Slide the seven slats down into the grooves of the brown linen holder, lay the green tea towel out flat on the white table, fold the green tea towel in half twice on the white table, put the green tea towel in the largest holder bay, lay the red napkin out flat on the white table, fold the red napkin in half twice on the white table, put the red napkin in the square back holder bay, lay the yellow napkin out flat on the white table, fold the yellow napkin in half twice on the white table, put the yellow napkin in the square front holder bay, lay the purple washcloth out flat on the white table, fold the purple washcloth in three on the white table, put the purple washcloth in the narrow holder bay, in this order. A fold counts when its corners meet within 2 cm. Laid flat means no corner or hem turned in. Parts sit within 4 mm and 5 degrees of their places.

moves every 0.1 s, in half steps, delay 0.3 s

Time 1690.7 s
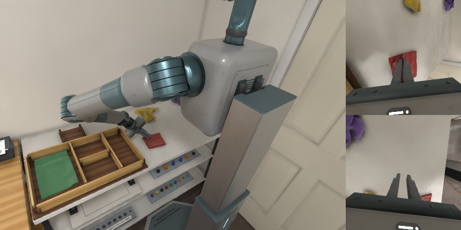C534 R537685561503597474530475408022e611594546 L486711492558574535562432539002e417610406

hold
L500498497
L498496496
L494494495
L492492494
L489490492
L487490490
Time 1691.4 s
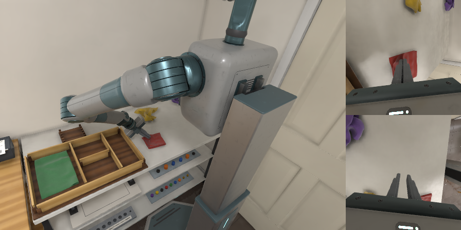C534 R537685561503597474530475408022e611594546 L485711491558574535562432539002e417610406

L487490490
L487494490
L487496490e496498495
L487498490
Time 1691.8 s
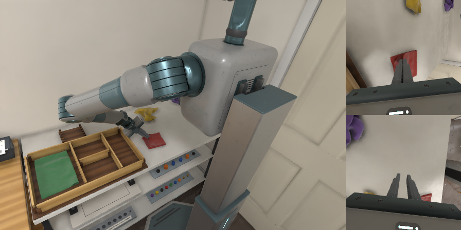C534 R537685561503597474530475408022e611594546 L483710490558574535562432539002e416609404

L486500492
L489500494
L494500495
hold
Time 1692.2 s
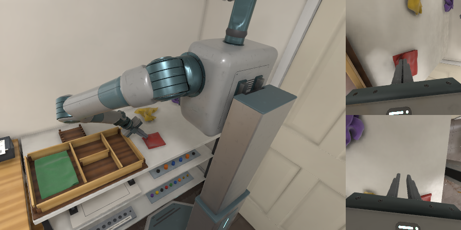C534 R537685561503597474530475408022e611594546 L481709489558574535562432539002e415608403

L498498496
hold
hold
hold
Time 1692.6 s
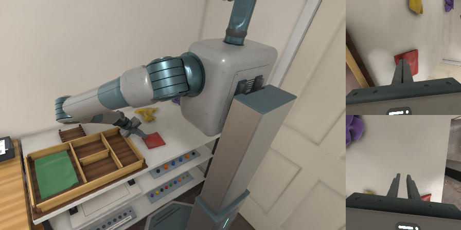C534 R537685561503597474530475408022e611594546 L480710489558574535562432539002e415608402

L501498498
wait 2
L498500499
L496500499
L494500501502502501500
L492500501
L492502501
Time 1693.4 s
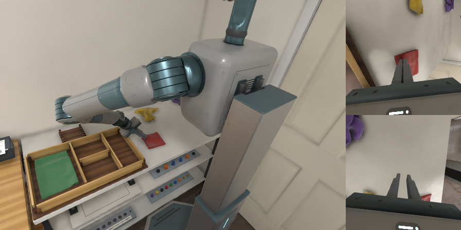C534 R537685561503597474530475408022e611594546 L480710489558574535562432539002e415608402

L492502501
L494502501499500502514
L497500500499500502505
L502498501500500500506
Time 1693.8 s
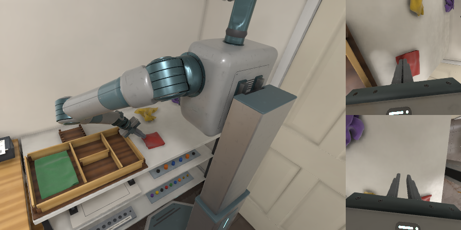C534 R537685561503597474530475408022e611594546 L478710489558574535563432538002e415609401

L504496501
L507494500500500500507
L507492500
L506492502502500501504
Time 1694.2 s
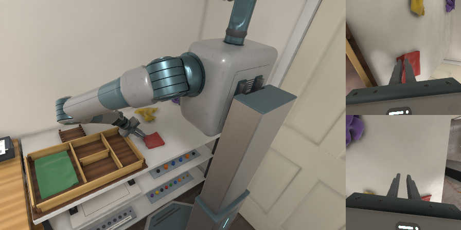C534 R537685561503597474530475408022e611594546 L478710490558574535563433538010e416609402

hold
L500494500
L495496496500500500500
L491496496
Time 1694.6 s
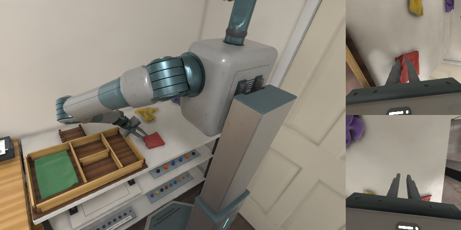C534 R537685561503597474530475408022e611594546 L479710490557574535563433538021e415609402

L486498495
L485500493
L485500493
L483498492
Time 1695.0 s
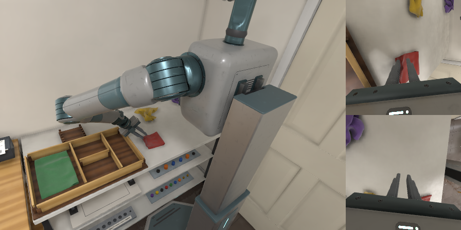C534 R537685561503597474530475408022e611594546 L478709490557574535563433538021e415609402

L482494491
L481492488e492492494
L483490487499500502500e490488497
L483488487496500505500
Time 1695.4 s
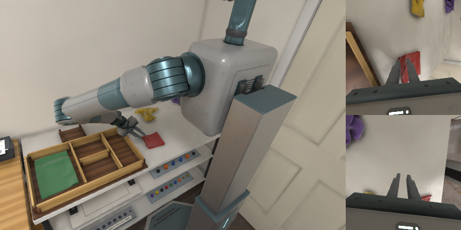C534 R537685561503597474530475408022e611594546 L475709489557574535563433538021e415609400

L486484489494500511500
L494480488491500516500
L498476489490500520500
L503472487487500523500
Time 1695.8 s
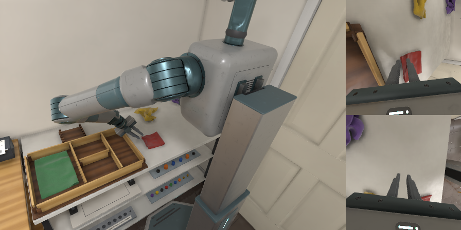C534 R537685561503597474530475408022e611595546 L472708487556575534564434539021e413607399

L501476488487500520500e492434557
L502482491491500516500e498450546
L502490494
L501494496
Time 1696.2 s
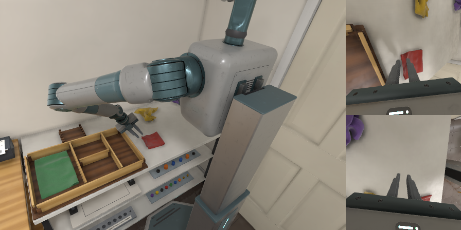C534 R537685561503597474530475408022e611595546 L471704486547583530571444543021e410597405

L501496496499500502500
hold
hold
L501498498
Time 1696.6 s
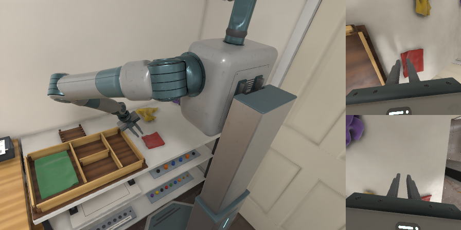C534 R537685561503597474530475408022e611594546 L471703485543586527574449545021e409590410

L503498500499500502500
L506500502496500505500
L512500504493500512497
L520500510488500519507
L523500515485500526497
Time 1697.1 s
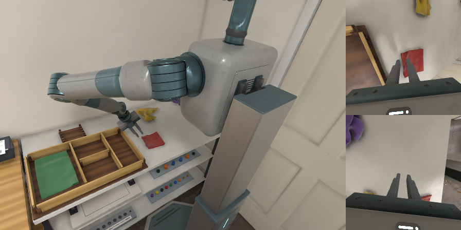C534 R537685561503597474530475408022e611594546 L471703485543587527574450545021e409590411

L525502519483500529500
L527502521480500533500
L527502518480500533497
L527500518482500534495
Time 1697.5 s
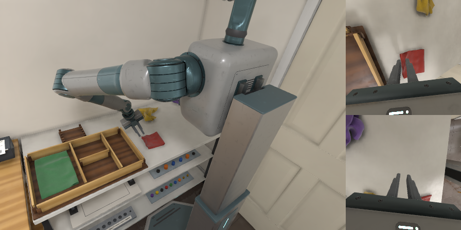C534 R537685561503597474529475408022e611594546 L474703487535591521578459547015e412588419

L524500518482500534500
L527498518482500534500
L524498518483500532500
L523496515485500526500e575492577
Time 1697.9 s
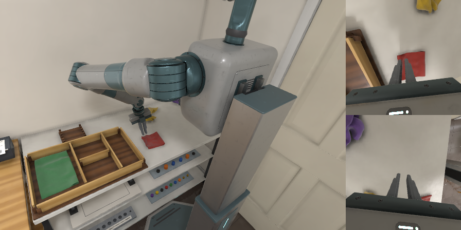C534 R537685561503597474530475408022e611594546 L478704490520597512583477551010e420586434

L517496511489500522500
L512496504492500514503
hold
L502498497498500503497
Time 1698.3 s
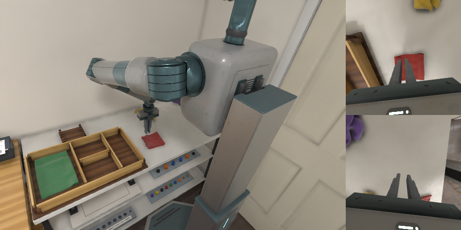C534 R537685561503597474530475408022e611594546 L482704494499600500585500552010e432585449

L500498497
hold
hold
hold
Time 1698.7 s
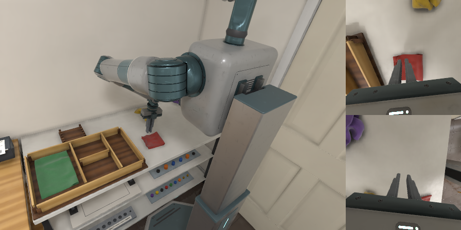C534 R537685561503597474530475408022e611595546 L484704495493600496585508552007e438584454

hold
hold
hold
L498500496
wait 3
L498500496501502498500
L498502496501506498500
L499506494500510500500
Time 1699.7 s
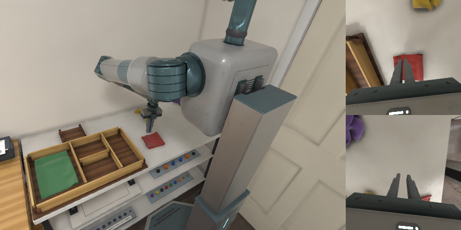C534 R537685561503597474530475408022e611595546 L484704495493600496585508552007e438584454

L500510493500516500500
L500514493500520500500
L500516490501522498500e497522490
L500516490501522498500e495528486
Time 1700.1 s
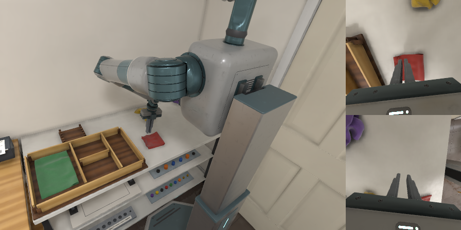C534 R537685561503597474530475408022e611595546 L483705494493600496587508549007e437584453

L498516489503522500500e495528484
L499514492502520501500e498522489
L499514492502518501500e502516494
L499512494500512500500
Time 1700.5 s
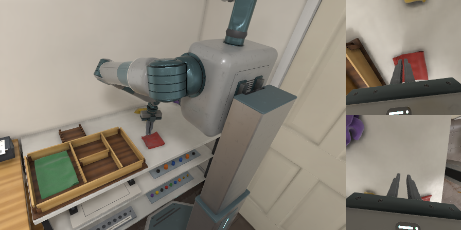C534 R537685561503597474530475408022e611595546 L483708493493600497593507537007e437587452

L498512496500508500500
L500512497
L500512497
L500510497
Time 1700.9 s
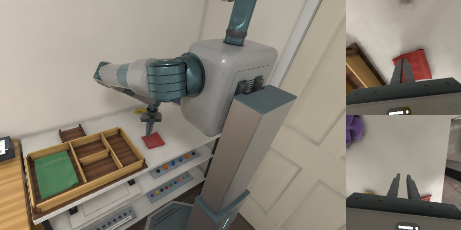C534 R537685561503597474530475408022e611595546 L483710493493600498596507528007e437590451

L500510497
L500510497
L500508497501500498503
L498506496
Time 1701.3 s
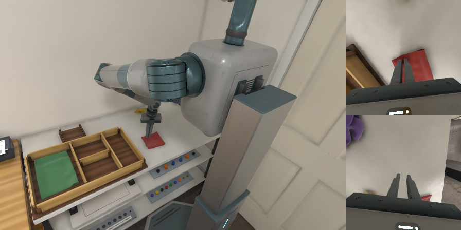C534 R537685561503597474530475408022e611595546 L483712492493600498596507527007e438591451

L495502496501500498505
L494500495
L494498495501500498503
L494498495
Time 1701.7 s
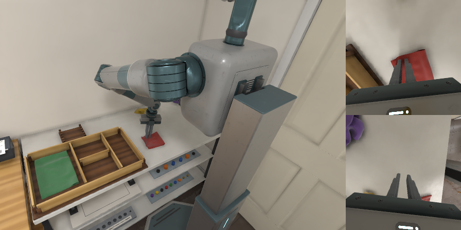C534 R537685561503597474530475408022e611595546 L483714492494600499596507527015e438592450

L494498495501500498504
L495498496
L495498496500500497504
L495498496
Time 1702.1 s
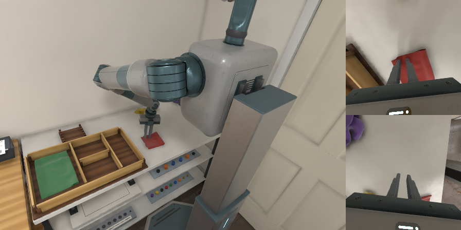C534 R537685561503597474530475408022e611595546 L482714492494600499596506527022e437592449

L494498498500500497504
L492498497501500498500
L492500497501500498504
L494500495501500498500
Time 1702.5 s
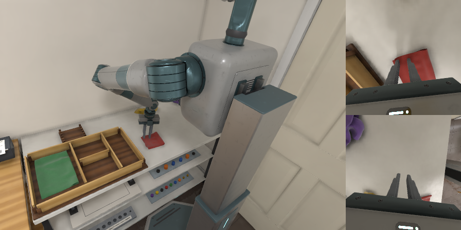C534 R537685561503597474530475408022e611595546 L481714492496600499596505527030e436592448

L494498495501500498504
L494498495
L495498496501500498504
L495498496
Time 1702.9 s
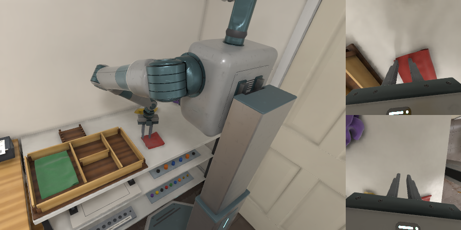C534 R537685561503597474530475408022e611595546 L480714492496600499596504527034e435592448

L495498496
L495498496
L495498496501500498505
L495498496
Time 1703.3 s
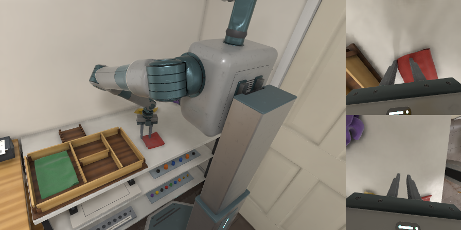C534 R537685561503597474530475408022e611595546 L479714491497600500596503527042e434592447

L495498496
hold
L496496495500500500503
L498490496
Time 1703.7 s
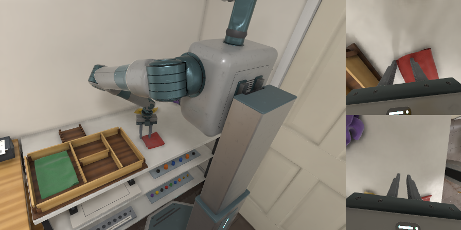C534 R537685561503597474530475408022e611595546 L479714491498600500596502527047e433592446

L498482496
L500476497
L500472497
L500470497
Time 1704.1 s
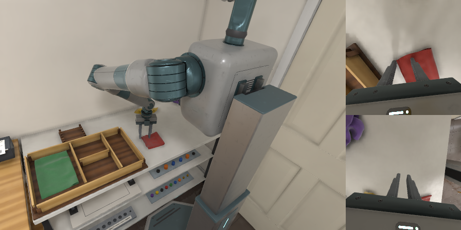C534 R537685561503597474530475408022e611595546 L478714491498600500596502527050e432592446

L500470497
L500470497
L500474497
L500478497
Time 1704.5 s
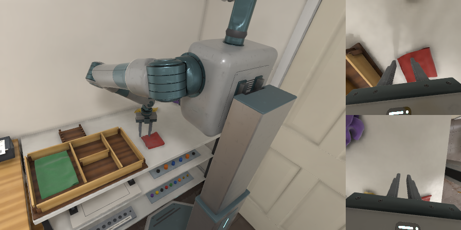C534 R537685561503597474530475408022e611595546 L478709491498600500596502527050e431589445

L500484497
L500488497
hold
hold
